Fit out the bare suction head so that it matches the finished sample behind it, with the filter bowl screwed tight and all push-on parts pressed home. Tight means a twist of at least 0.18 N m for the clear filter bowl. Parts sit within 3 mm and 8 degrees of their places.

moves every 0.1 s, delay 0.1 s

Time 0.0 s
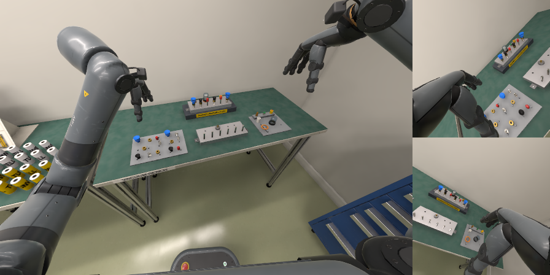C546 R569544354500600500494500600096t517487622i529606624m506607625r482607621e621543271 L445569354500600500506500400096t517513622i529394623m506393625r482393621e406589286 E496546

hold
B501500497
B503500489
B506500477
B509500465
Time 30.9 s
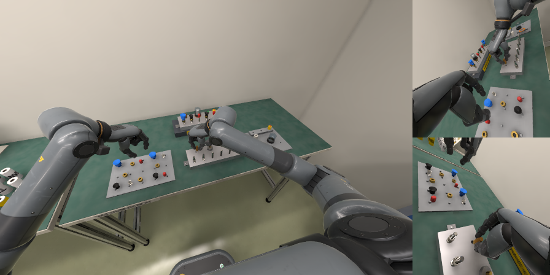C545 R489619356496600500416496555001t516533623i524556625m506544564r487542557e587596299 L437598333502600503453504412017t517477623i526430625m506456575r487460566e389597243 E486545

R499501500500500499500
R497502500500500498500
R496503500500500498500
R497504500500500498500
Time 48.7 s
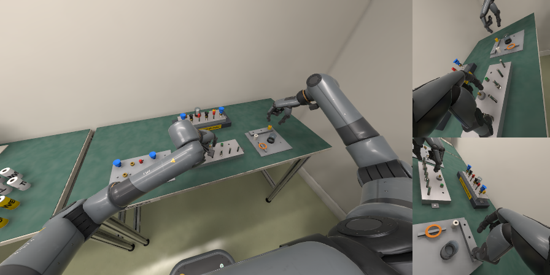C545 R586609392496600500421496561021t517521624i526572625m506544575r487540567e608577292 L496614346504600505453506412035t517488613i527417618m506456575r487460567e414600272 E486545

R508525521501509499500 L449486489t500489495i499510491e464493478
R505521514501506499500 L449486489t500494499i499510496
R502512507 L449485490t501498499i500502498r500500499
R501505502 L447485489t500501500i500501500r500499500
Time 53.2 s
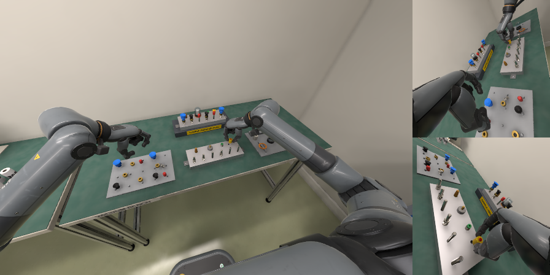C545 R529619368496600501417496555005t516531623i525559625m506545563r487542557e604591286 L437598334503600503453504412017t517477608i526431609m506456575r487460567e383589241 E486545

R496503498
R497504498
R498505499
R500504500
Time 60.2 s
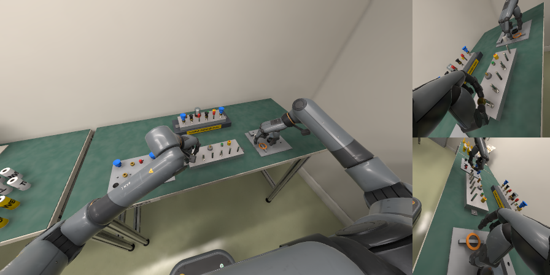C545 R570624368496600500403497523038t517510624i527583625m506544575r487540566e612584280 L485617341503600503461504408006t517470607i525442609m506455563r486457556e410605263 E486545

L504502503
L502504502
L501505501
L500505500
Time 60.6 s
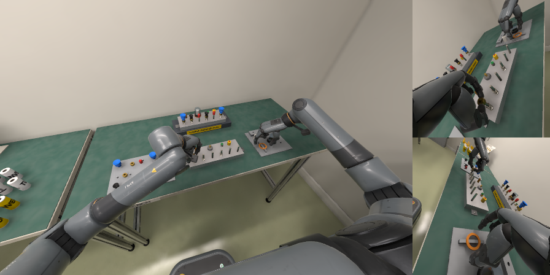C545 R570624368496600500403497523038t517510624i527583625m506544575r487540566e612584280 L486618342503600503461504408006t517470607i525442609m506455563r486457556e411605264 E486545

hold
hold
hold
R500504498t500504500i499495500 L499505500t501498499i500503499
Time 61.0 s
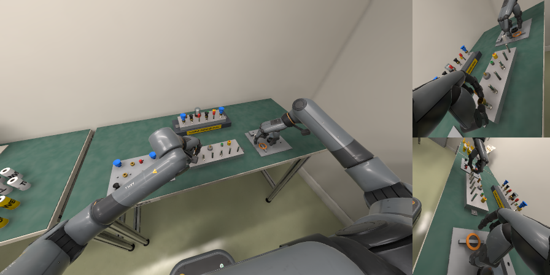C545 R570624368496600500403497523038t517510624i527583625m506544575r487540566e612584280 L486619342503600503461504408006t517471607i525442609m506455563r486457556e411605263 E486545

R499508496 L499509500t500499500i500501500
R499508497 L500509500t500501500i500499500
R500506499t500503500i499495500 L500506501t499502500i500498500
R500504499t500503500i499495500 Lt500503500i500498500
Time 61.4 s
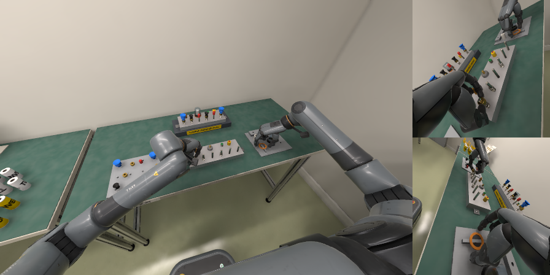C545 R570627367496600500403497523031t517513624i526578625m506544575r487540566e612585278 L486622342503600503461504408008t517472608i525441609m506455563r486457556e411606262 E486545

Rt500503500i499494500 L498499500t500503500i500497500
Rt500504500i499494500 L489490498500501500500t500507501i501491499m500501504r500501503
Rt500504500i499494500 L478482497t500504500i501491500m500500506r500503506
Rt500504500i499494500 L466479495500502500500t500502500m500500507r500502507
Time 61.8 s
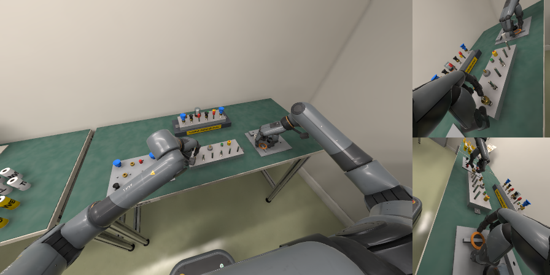C545 R570628367496600500403497523024t517517624i526570625m506544575r487540566e612586278 L481619341503600503460504408017t517478608i526433609m506456566r487458559e408605261 E486545

Rt500504500i499493500 L459480494500503500500m500500506r500502507
Ri499496499 L456480493m500501505
R500499500t501507499i500493498m500500497r500500497 L456479493500502501500m500501504r500500503
R501494500 L456479494499503501500r500500502
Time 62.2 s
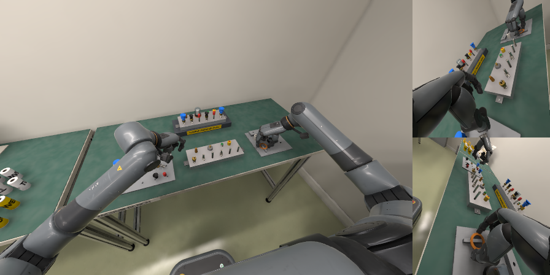C545 R570628367496600500403497523023t516517624i525568625m506544574r487540566e612586278 L463610338503600504457504410018t517477608i526430609m506456573r487460565e397601254 E486545

R499488500t501510499i499492498m500500497 L456480494499503500500
R489479499500502500500m500500497r500500497 L457480493m500500501
R477473497500504500500t501509499m500500497r500500497 L459481493500502500500
R464476496500506500500 L465484494
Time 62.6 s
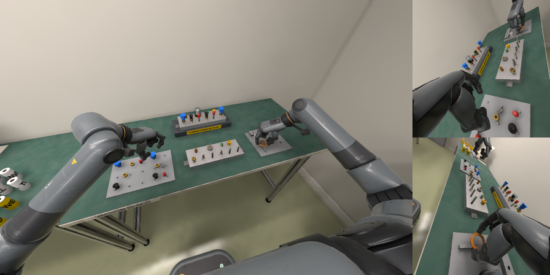C545 R566620366496600500403497525022t516518624i525568625m506544570r487540562e613584278 L445601335503600503454504411017t517477608i526430609m506456575r487460567e389596246 E486545

R453484496500508500500m500500497r500500497 L472488495
R447492496500509500500 L484493498
R444496495500508500500
R443497495500508501500m500500498r500501499
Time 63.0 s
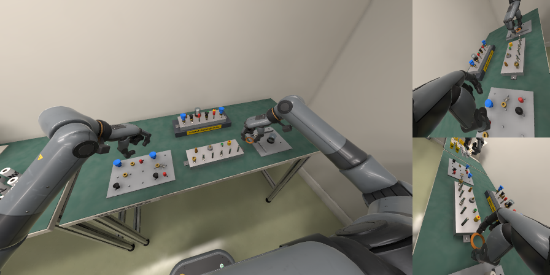C545 R544615364497600500407497537022t516518624i525568625m506544567r487540559e610585282 L437598334503600503453504412017t517477608i526430609m506456575r487460567e386594242 E486545

R443496495501508501500
R445496495501508500500
R446497495501508500500 L500500500500501500500
R450501495500508501500
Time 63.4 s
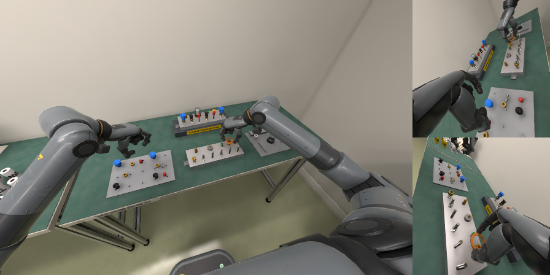C545 R520614362497600501412497548022t516518624i525568625m506544566r487541558e603588290 L437598334503600503453504412017t517477608i526430609m506456575r487460567e386594243 E486545

R457506496500507501500
R470511497501505500500
R482514498501503500500
R492510499
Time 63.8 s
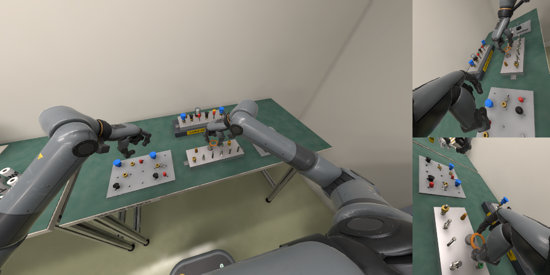C545 R506618361497600501416497555022t516518624i525568625m506544566r487541558e596593294 L437598334503600503453504412017t517477608i526430609m506456575r487460567e386593243 E486545

R498504500
hold
hold
hold
R499502499
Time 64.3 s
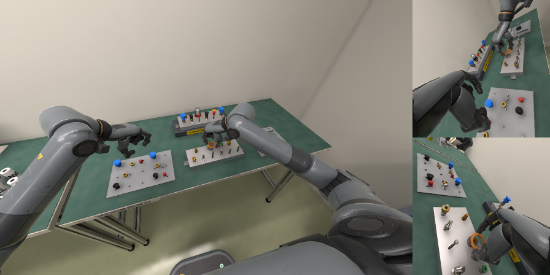C545 R506619361497600501416497555022t516518624i525568625m506544566r487541558e596594294 L437598334503600503453504412017t517477608i526430609m506456575r487460567e386593243 E486545

R498504499
R498505499
R498505500
R498505500
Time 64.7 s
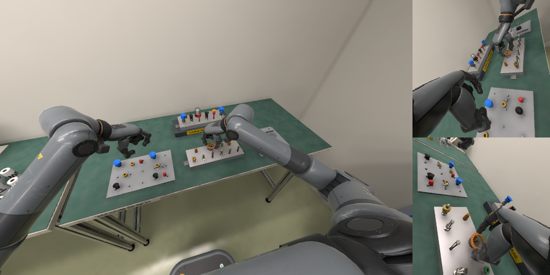C545 R505621361497600501416497555022t516518624i525568625m506544566r487541558e595594294 L437598334503600503453504412017t517477608i526430609m506456575r487460567e386594243 E486545

R497505499
R498505499
R499505500
R499504500
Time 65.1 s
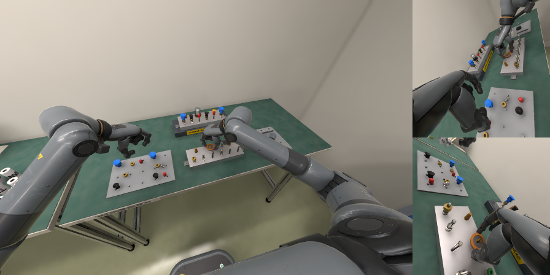C545 R504623361497600501416497555022t516518624i525568625m506544566r487541558e595595293 L437598334503600503453504412017t517477608i526430609m506456575r487460567e386594243 E486545

Rt503509499r500501499
hold
hold
R501500500500502500500t501505499i499495499 L489512503t500502500i500498500
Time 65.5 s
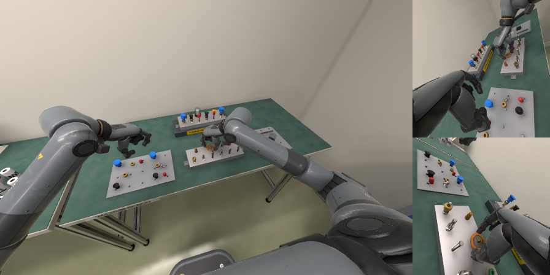C545 R504623361497600501416497555022t517518624i525568625m506544566r487542558e594595293 L437598334503600503453504412017t517477608i526430609m506456575r487460567e386594243 E486545

R501500500500504501500t500501500i500499500r500500501 L477525507
Rt499499500i500501500 L470536510
R499500500500501500500t499498500i500501500 L469541510
R500501500t500498500i500502500 L469543509
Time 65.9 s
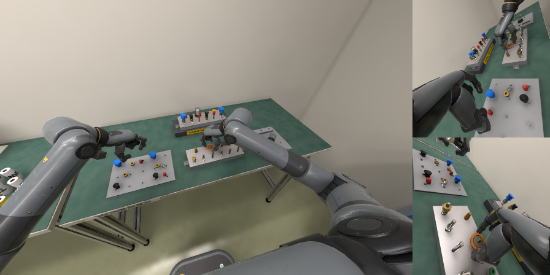C545 R504623361496600501418496558024t516517624i526570625m506544566r487542558e595596293 L426612338503600503452504412020t517479608i526429609m506456575r487460567e387596236 E486545

R500500500t500497500i500502500 L471541507
R501498500t500492500i501509500m500500503r500499502 L478536505
R502495501t501490500i501510500m500500506r500499504 L487528504
R512488504500498500500t501495500m500500506r500498506 L494517502
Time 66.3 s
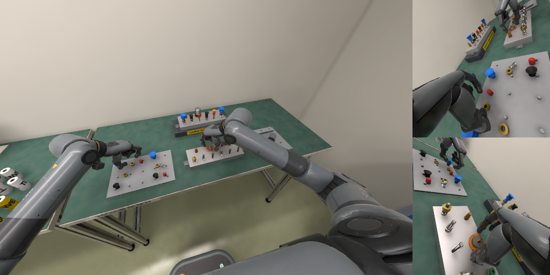C545 R504622361497600501418496558034t516510624i526577626m506544568r487541560e595596293 L417627340503600503452504412020t517479608i526428609m506456575r487460567e388598233 E486545

R523483507500495500500t500501500m500500506r500499505
R535485511500492500500t500504500r500499504
R544491515500490500500
R548497517500489500500m500500501
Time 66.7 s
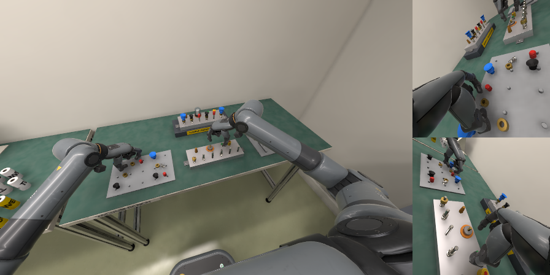C545 R518617366497600501413496549034t517512624i527580625m506544574r487540566e601589292 L416629341503600503453504412020t517479608i526428609m506456575r487460567e388599233 E486545

R549500518499489500500m500500501r500500501
R549500518499489500500
R548500517500489500500
R548500516500488500500
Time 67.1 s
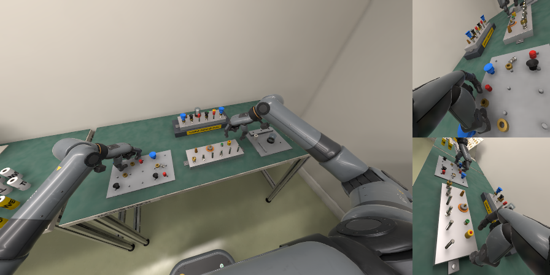C545 R539617373496600500406496534034t517512624i527580625m506544575r487540567e606584290 L416629341503600503453504412020t517479608i526428609m506456575r487460567e388599232 E486545

R547500515500488499500
R545501515500489499500
R542503515500491499500
R534506512500493500500
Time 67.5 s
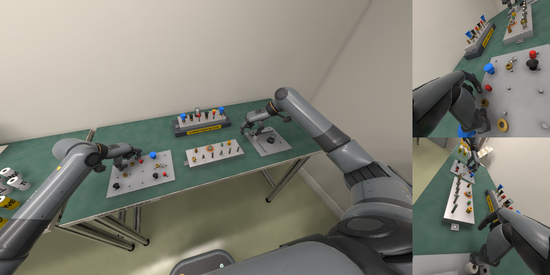C545 R558617379496600500402496518034t517512624i527580625m506544575r487540567e605581293 L416629341503600503453504412020t517479608i526428609m506456575r487460567e388599232 E486545

R524509508500496500500
R513507503
R504502501
R500499500500500499500
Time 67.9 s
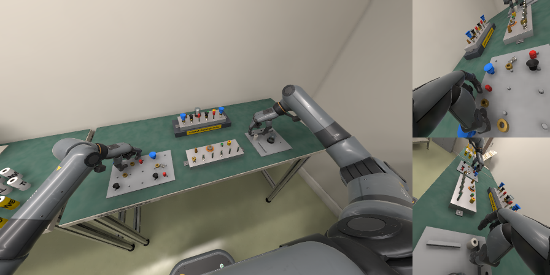C545 R565620381496600500401496514034t517512624i527580625m506544575r487540567e604581295 L416629340503600503453504412020t517479608i526428609m506456575r487460567e388599232 E486545

hold
L500501500t501497500i500503500
L500505501t500495500i499505500
L500508501i499505500
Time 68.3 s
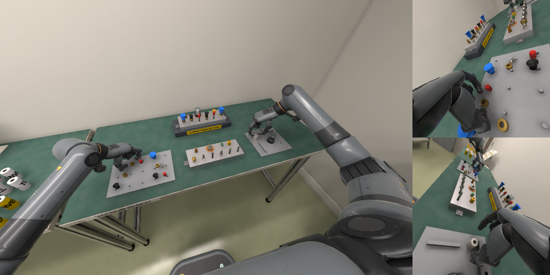C545 R565620382496600500401496514034t517512624i527580625m506544575r487540567e604580295 L416630341503600503453504412017t517477608i526431609m506456575r487460567e388599232 E486545

L500508501i500505500
L500507500t500498500i499506500
Li499506500
Lt500498500i499506500
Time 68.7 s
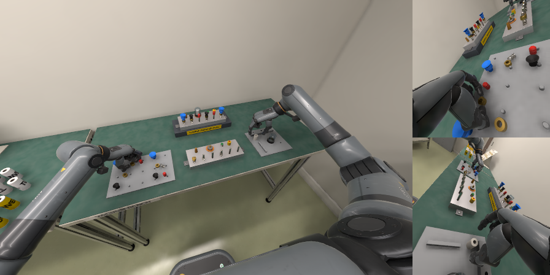C545 R565620382496600500401496514034t517512624i527580625m506544575r487540567e604580295 L416632341503600503453504412010t517473608i525438609m506456575r487460567e389600232 E486545

L500501500t500497500i499506500
Lt500496500i499506500
Lt500496500i500503499
L500500500t500499499i500502498
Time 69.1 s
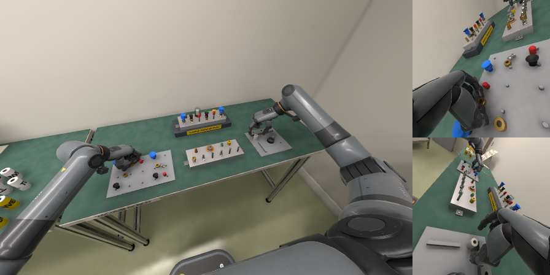C545 R565620382496600500401496514034t517512624i527580625m506544575r487540567e604580295 L416632341503600503453504412005t517471608i525443610m506456575r487460567e389600232 E486545

L500496500t501497498i500504496m500500497r500500497
L502490500
L511479501500499500500t501495499i500505498m500500497r500500497
L523472501m500500497r500500497
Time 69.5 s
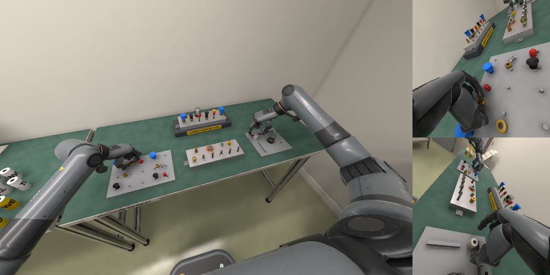C545 R565620382496600500401496514034t517512624i527580625m506544575r487540567e604580295 L418628341503600503453504412005t517470607i525442609m506456572r487460564e388599233 E486545

L538475501500498500500m500500497r500500497e507504515
L549483501m500500497r500500497
L553490501500498500500
L554492502t501496498m500500497r500500497
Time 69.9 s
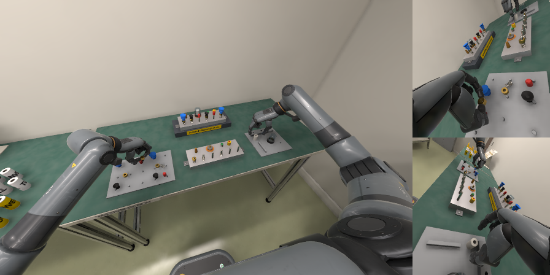C545 R565620382496600500401496514034t517512624i527580625m506544575r487540567e604580295 L437620342503600503456504411005t517471608i525443609m506456569r487460561e392602241 E486545

L554494502500499500500
L554494502500498500500
L555493502m500500497r500499498
L556492503500499499500
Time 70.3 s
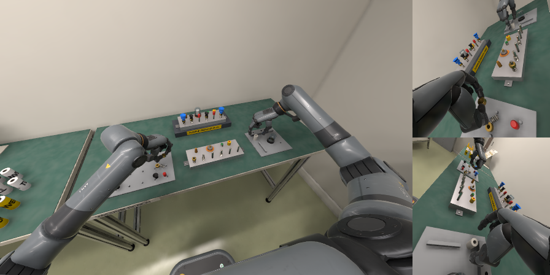C545 R565620382496600500401496514034t517512624i527580625m506544575r487540567e604580295 L460617343502600503458503409005t517470607i525443609m506456566r487460558e400605252 E486545

L556493503500498499500
L554494502501498500500m500499499r500498499
L553494501501499500500
L547496500500499500500
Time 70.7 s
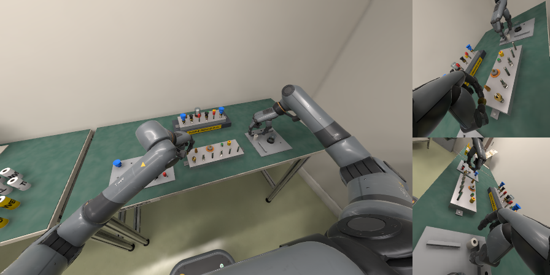C545 R565620382496600500401496514034t517512624i527580625m506544575r487540567e604580295 L484614344502600503460504408005t517470607i525443609m506455564r486458556e413606264 E486545

L536503500
L522509500
L510507500
hold
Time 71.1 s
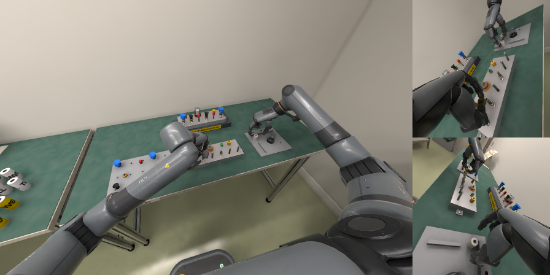C545 R565620382496600500401496514034t517512624i527580625m506544575r487540567e604580295 L495617344502600503461503408005t517470607i525443609m506455564r486457556e419606268 E486545

hold
L499500500
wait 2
L501500500
L502502502
L503502503
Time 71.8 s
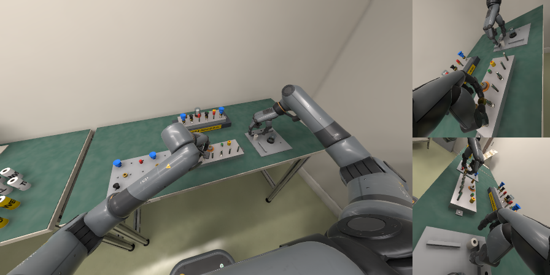C545 R565620382496600500401496514034t517512624i527580625m506544575r487540567e604580295 L495617344503600503460504408005t517470607i525443609m506455564r486457556e420606269 E486545

L503503502
L502504501
L501505500
L500503500
